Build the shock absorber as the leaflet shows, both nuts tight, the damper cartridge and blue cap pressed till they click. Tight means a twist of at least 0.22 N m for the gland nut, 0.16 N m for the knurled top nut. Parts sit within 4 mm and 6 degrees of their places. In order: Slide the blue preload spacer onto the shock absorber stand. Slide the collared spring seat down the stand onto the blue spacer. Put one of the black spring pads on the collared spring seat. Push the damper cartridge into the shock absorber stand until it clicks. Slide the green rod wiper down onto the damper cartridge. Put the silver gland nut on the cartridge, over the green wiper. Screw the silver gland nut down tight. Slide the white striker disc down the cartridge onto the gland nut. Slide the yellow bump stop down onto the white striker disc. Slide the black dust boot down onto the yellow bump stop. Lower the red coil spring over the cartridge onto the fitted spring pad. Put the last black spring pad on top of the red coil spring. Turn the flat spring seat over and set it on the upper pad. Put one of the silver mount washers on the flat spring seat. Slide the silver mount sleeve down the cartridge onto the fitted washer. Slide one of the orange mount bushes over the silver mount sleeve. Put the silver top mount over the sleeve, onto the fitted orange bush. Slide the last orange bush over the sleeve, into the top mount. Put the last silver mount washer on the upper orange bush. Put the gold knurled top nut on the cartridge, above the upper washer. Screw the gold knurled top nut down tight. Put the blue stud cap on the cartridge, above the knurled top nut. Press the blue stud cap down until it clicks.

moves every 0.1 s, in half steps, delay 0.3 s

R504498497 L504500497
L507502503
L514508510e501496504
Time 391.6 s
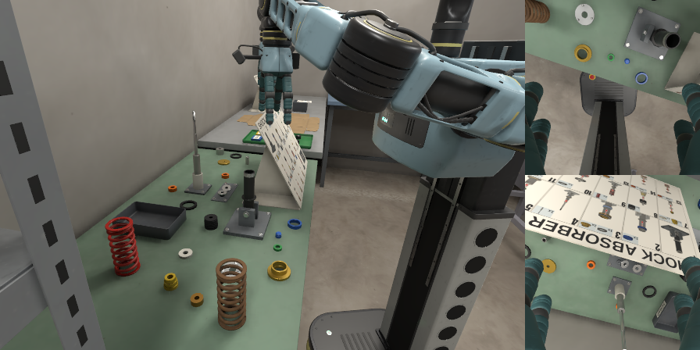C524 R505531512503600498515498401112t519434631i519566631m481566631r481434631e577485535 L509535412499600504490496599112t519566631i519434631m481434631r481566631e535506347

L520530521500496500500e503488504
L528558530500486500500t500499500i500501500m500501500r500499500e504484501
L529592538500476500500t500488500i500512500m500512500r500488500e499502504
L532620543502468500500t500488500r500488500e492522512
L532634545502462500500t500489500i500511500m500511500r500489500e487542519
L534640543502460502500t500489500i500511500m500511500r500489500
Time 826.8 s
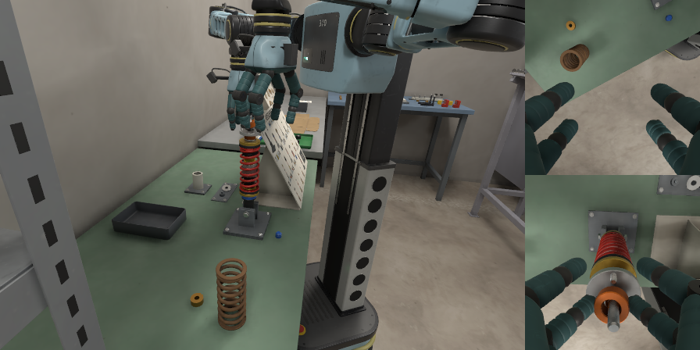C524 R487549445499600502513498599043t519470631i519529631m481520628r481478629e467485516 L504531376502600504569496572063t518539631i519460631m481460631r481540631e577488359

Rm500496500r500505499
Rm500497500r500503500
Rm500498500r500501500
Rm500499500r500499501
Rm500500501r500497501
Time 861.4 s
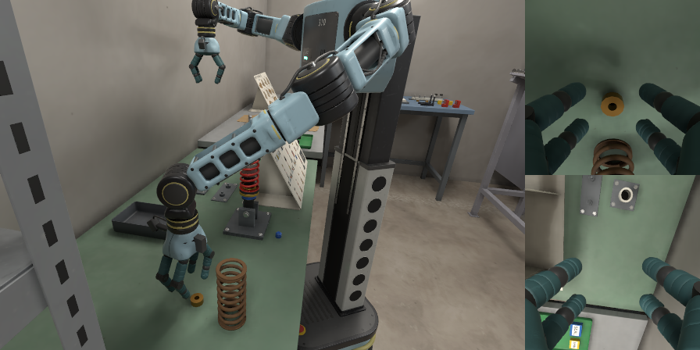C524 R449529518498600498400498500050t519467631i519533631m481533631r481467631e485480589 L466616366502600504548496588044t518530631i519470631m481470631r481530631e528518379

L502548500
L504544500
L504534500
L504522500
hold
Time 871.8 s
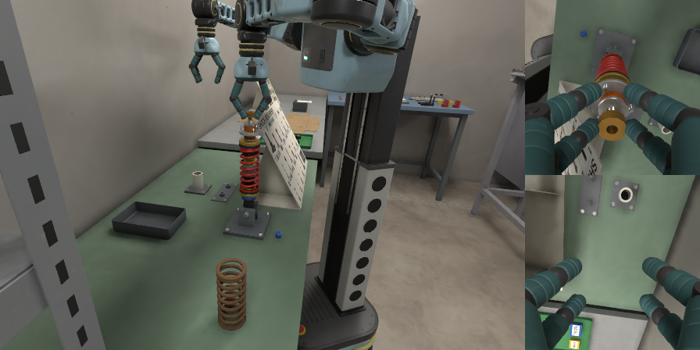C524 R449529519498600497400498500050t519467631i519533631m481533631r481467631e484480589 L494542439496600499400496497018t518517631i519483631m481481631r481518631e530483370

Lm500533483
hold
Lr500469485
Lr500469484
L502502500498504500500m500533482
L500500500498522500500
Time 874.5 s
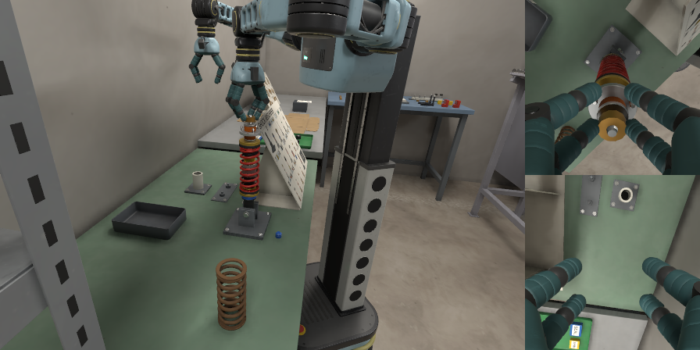C524 R449529519498600497400498500050t519467631i519533631m481533631r481467631e485480589 L491544444504600501596496527018t518517631i519483631m481482631r481518631e522486377

L522498494500626498500
L520500492500624498500
L518500490500612498500r500464480
L514500490500596500500t500506500i500493500m500531482r500470483
L510500494500564500500t500510500i500490500m500527484r500474485
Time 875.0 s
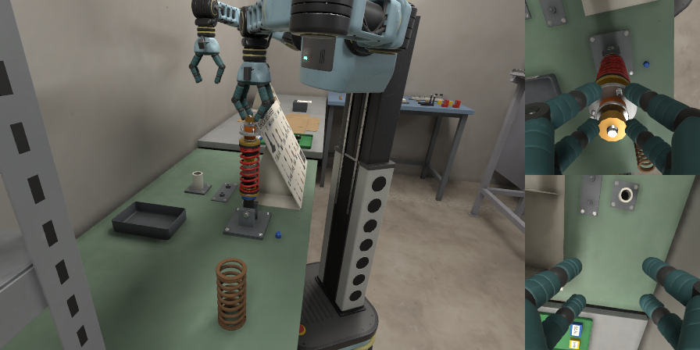C524 R449529518498600498400498500050t519467631i519533631m481533631r481467631e485479589 L493544445504600498584496445018t518517631i519483631m481482631r481518631e524486375

L508500498500536500500i500491500m500525485r500475485
Lm500523486r500476486
L504498500m500521487r500477487
Lm500520489r500479489
Lm500519490r500480490
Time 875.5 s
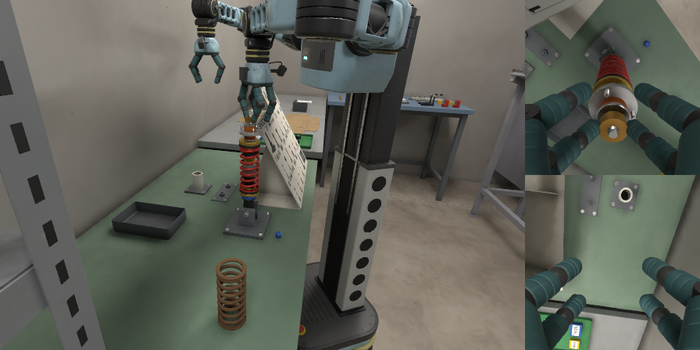C524 R449529518498600498400498500050t519467631i519533631m481533631r481467631e485479589 L494545445503600497553496415037t518527631i519474631m481482630r481519630e525487374

Lm500517492r500481491
Lm500516493r500482492
Lm500514494r500484493
Lm500513495r500485494
Lm500512495r500486494
Lm500510496r500487495
Lm500509497r500489496
Lm500507498r500490497
Lm500506498r500491497
Lm500505499r500493498
Lm500503499r500494498
Lm500502500r500495499
Lm500501500r500496499
Lm500499500r500497500
Lm500498500r500498500
Lm500497501r500499500
Lm500495501r500501500
Lm500495501r500502500
Lm500496501r500502500
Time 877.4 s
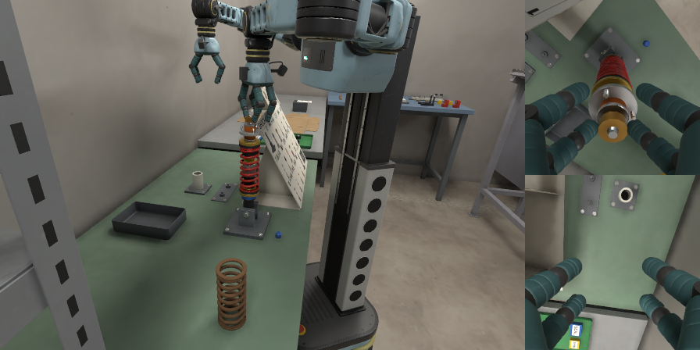C524 R449529518498600498400498500050t519467631i519533631m481533631r481467631e485479589 L495545445503600497552496415038t518527631i519473631m481479630r481521630e525487374

Lr500503501
Lr500504501
hold
L502500500500484500500
L498500504500464500500
L494500506500434500500
L490500508500406500500e490490510
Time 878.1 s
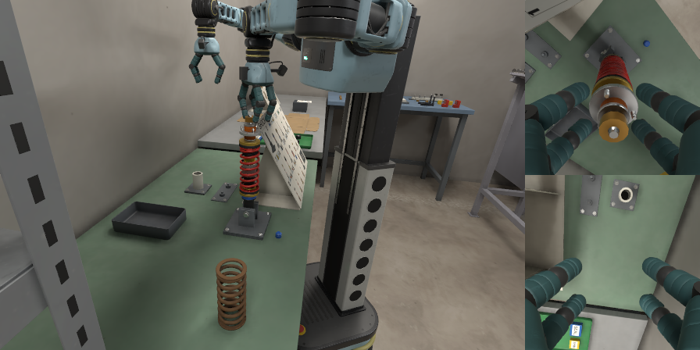C524 R449529519498600498400498500050t519467631i519533631m481533631r481467631e485479589 L495545445503600497552496415038t518527631i519473631m481474631r481526631e525487374

L488500508500388500500e490494508
L486500508500378500500e490496508
L484500506500374502500e490494510
L484500502500374502500
L482498498500374502500
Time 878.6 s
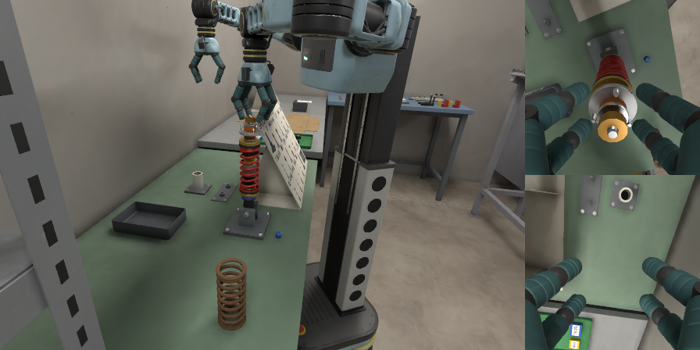C524 R449529519498600498400498500050t519467631i519533631m481533631r481467631e485479589 L493545445504600498588495453038t518527631i519473631m481473631r481526631e524486375

L482498496500374502500
L484498492500372500500
L486500488500372500500
L488500484500372502500
L490500482500372502500
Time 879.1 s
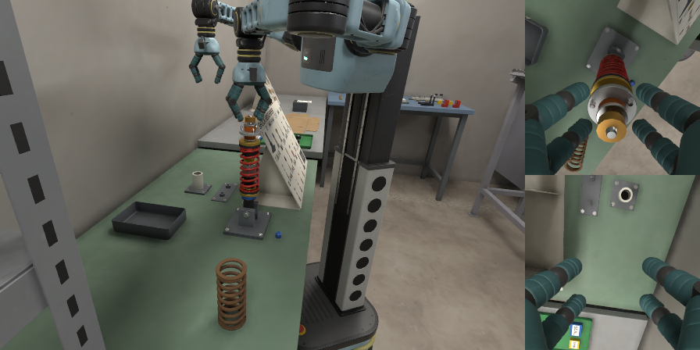C524 R449529519498600497400498500050t519467631i519533631m481533631r481467631e485479589 L490545444504600502590496544038t518527631i519473631m481473631r481526631e522486377

L494498480500372502500e510496492
L496498480500372500500e510492492
L500500480500374500500
L504500480500374500500
L508500480500374500500
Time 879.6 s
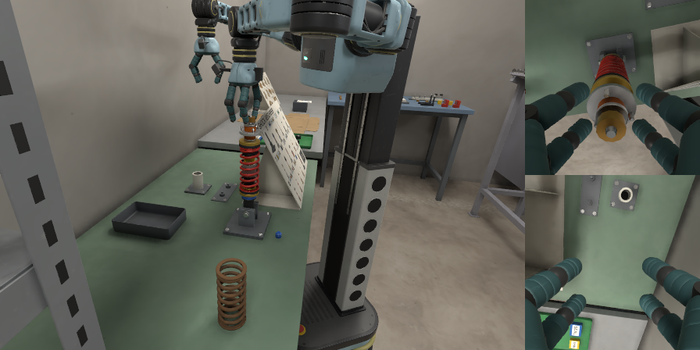C524 R449529519498600497400498500050t519467631i519533631m481533631r481467631e485479589 L490545441500600504524496597038t518527631i519473631m481473631r481527631e524485375

L510500480500372500500
L514500482500372500500
L516498484498372500500e512494492
L518498488498374500500e512490492
L520498490498372500500
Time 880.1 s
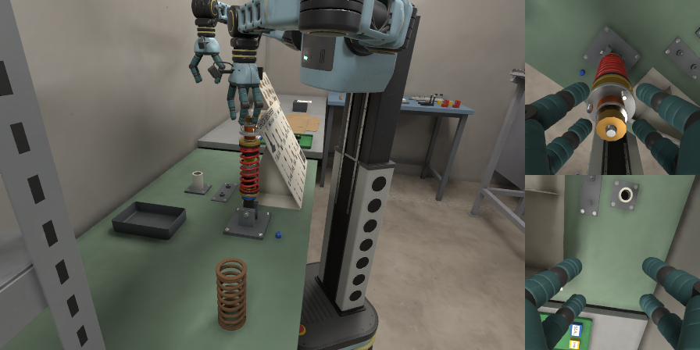C524 R449529519498600497400498500050t519467631i519533631m481533631r481467631e485479589 L491545440497600504449496586038t518527631i519473631m481473631r481527631e526485373

L522500494500372500500
L524498498500372500500
L524500500500372500500
L524500504500374500500
L520500506500374500500
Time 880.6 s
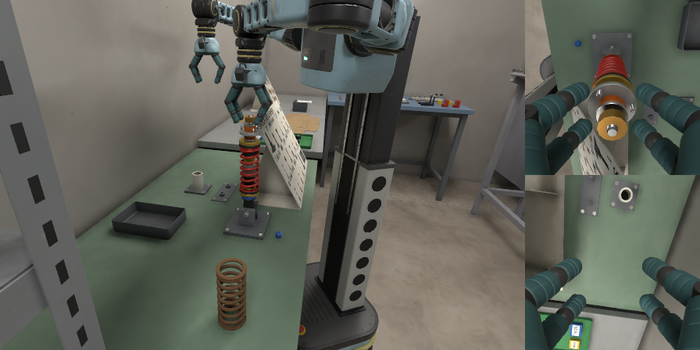C524 R449529519498600497400498500050t519467631i519533631m481533631r481467631e485479589 L494545439496600500401496516038t518527631i519473631m481473631r481527631e529484371

L520500510500374500500e496492504
L516500512500372500500e494492504
L516498514500372500500e492490506
L512498516502382500500e490494510
L510498516502396500500t500498500i500503500m500503500r500497500
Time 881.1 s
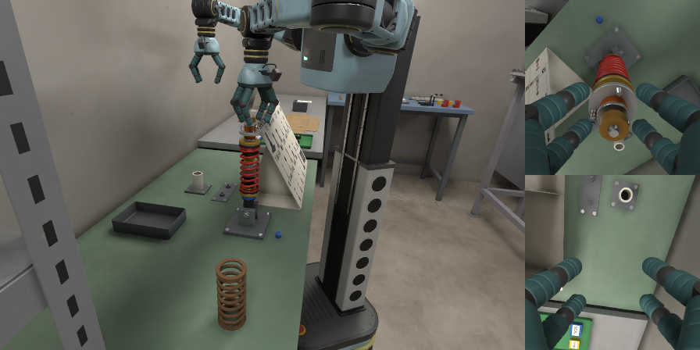C524 R449529519498600498400498500050t519467631i519533631m481533631r481467631e485479589 L496545441497600496429495430038t518527631i519473631m481473631r481527631e530483371

L506500512502424500500t500490500i500505500m500505500r500495500
Lt500495500i500505500m500505500r500495500
L504500502500480500500t500495500i500505500m500505500r500495500
Lt500496500i500505500m500505500r500495500
Lt500499500i500501500m500502500r500498500
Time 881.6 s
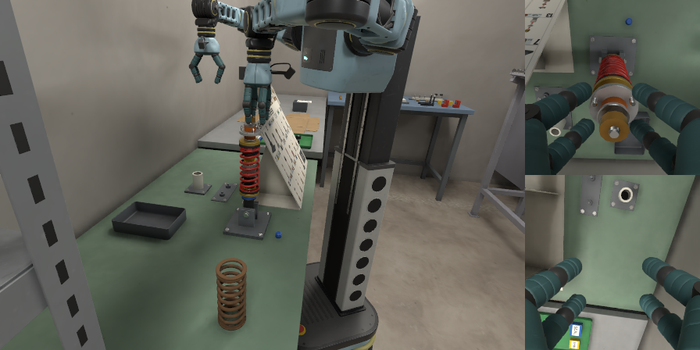C524 R449529519498600498400498500050t519467631i519533631m481533631r481467631e485479589 L496545443500600496483496401029t518522631i519476631m481477631r481523631e528483372

Lt500494498i500509497m500510497r500489497
Lt500489495i500518493m500519492r500480492
Lt500488495i500520492m500521491r500477491
Lt500494497i500511495m500518492r500480492
Lt500508504i500489505m500501501r500497500
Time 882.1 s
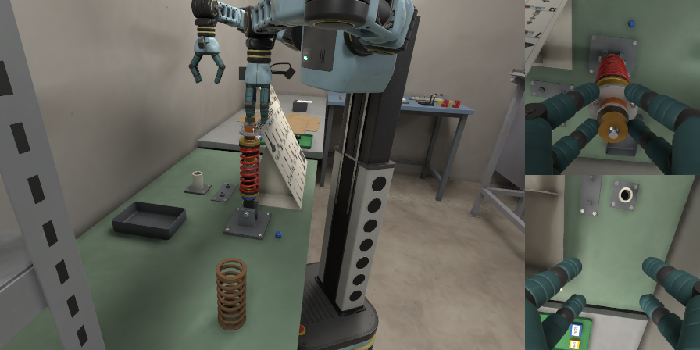C524 R449529519498600498400498500050t519467631i519533631m481533631r481467631e485479589 L496545443500600496489496401016t518515630i519484630m481481631r481520631e528482372

Lr500496500
hold
Lm500503500r500494499
Lm500504499
Lr500493498
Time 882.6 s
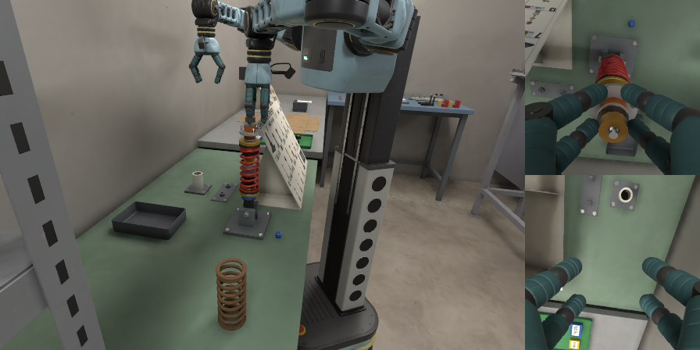C524 R449529519498600498400498500050t519467631i519533631m481533631r481467631e485479589 L496545443500600496489496401015t518516631i519485630m481480632r481521632e528482372

L502500498500516500500m500505499r500492498
L502498494500536500500r500491498
L500498490500566500500m500505498
L496500488500592500500m500506498r500490497
L494500486500612500500
L490500486500622500500m500507498r500489497
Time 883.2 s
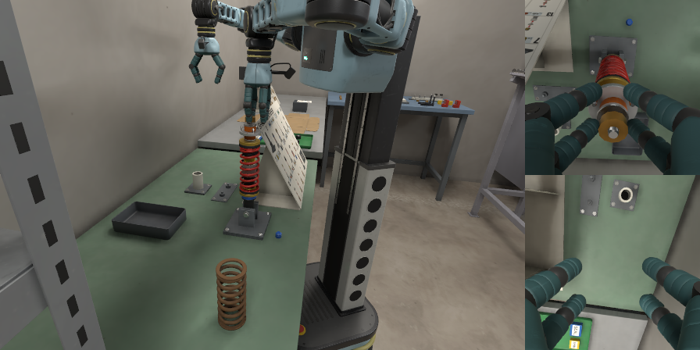C524 R449529519498600498400498500050t519467631i519533631m481533631r481467631e485479589 L496545443500600496478496402017t518517631i519484631m481481632r481520632e528483372

L488500488500626500500r500489496e504500498
L486500490500628500500r500488496
L484500494500628500500m500508497
L482500498500628500500r500487496
L482500502500628500500m500509497
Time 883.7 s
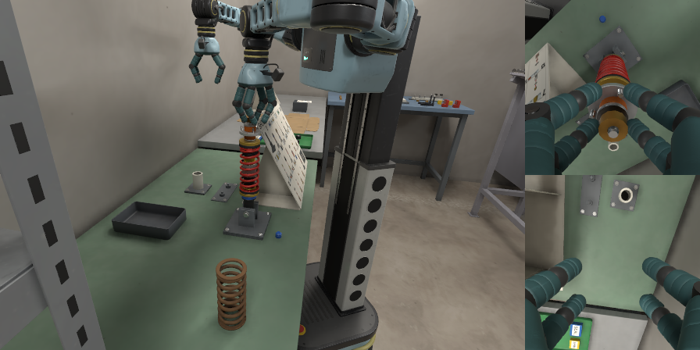C524 R449529518498600498400498500050t519467631i519533631m481533631r481467631e485479589 L495545440497600498413496451017t518517631i519484631m481481632r481520632e530484370

L482500504500626502500r500486495
L484498508500626502500m500510497e486500512
L486498512500628502500r500486495e486500510
L488498514500628502500m500511497r500486495e486498510
L490498516500628500500
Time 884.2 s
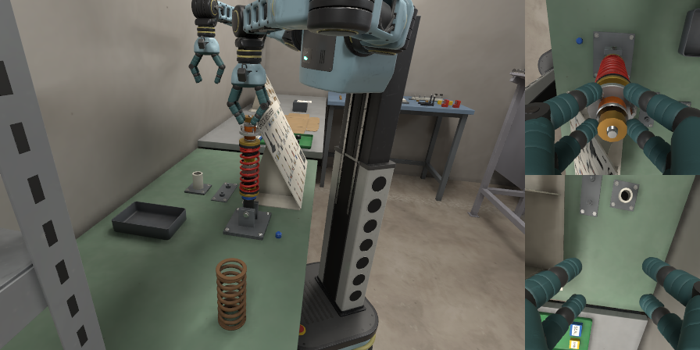C524 R449529518498600498400498500050t519467631i519533631m481533631r481467631e485479589 L493545439496600501404496526017t518517631i519484631m481480632r481519632e529485371

L492498518500628500500m500512496r500485495
L496500520500628500500m500513496
L498500520500628500500r500485494
L502500520502626500500m500514495r500485494
L506498520502626500500
